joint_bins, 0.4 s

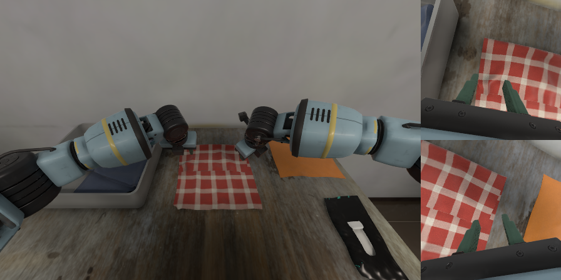R joints 122 28 -102 89 -112 70 -148, 641 -140 845, 42 -4 -91, 51 -81 27, 43. L joints 107 22 -79 82 55 -80 60, 656 101 842, 42 0 -91, 0 -100 0, 48. Torso joints 358. Base. Head 0 40. Camera 216 0 1269, 76 0 -64, 0 -100 0

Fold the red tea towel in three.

127 117 140 98 148 138 151 99 135 119 134 105 144 120 111 112 128 128 128 128 128 128
